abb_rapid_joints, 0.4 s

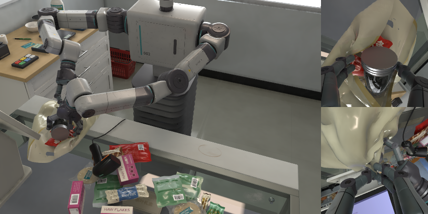R joints 90 76 -81 122 -116 52 151, 567 -250 1079, 72 22 -66, 0 95 31, 0, tips 0 -4 146, 12 6 147, -12 4 146. L joints 75 -16 -44 36 -123 80 -20, 625 -226 1003, 4 -46 -89, 51 -75 41, 85, tips 0 51 146, 12 -50 147, -12 -50 147. Torso joints 280. Camera 1291 410 1785, -75 -25 -61, -34 94 3
T_ROB_R: MoveAbsJ [89.6,76.4,-80.7,121.8,-116.3,52.3,151.5], vmax, fine, tool0;
T_ROB_R: g_MoveTo 0.0;
T_ROB_R: Set_thumb [0.0,-3.8,145.7];
T_ROB_R: Set_index [11.5,5.6,147.3];
T_ROB_R: Set_middle [-11.5,3.6,146.2];
T_ROB_L: MoveAbsJ [75.3,-15.7,-44.3,35.6,-123.3,80.3,-20.3], vmax, fine, tool0;
T_ROB_L: g_MoveTo 84.5;
T_ROB_L: Set_thumb [0.0,51.3,145.6];
T_ROB_L: Set_index [11.5,-50.2,146.8];
T_ROB_L: Set_middle [-11.5,-50.4,146.7];
Set_torso [280.2];

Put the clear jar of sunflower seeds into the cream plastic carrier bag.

T_ROB_R: Set_thumb [0.0,28.1,123.7];
T_ROB_R: Set_index [11.5,-21.1,131.9];
T_ROB_R: Set_middle [-11.5,-20.3,132.3];
T_ROB_L: MoveAbsJ [77.2,-12.5,-43.7,38.9,-121.9,83.6,-19.9], vmax, fine, tool0;
T_ROB_L: g_MoveTo 84.3;
T_ROB_L: Set_thumb [0.0,51.8,145.7];
T_ROB_L: Set_index [11.5,-50.6,146.9];
T_ROB_L: Set_middle [-11.5,-50.2,146.7];
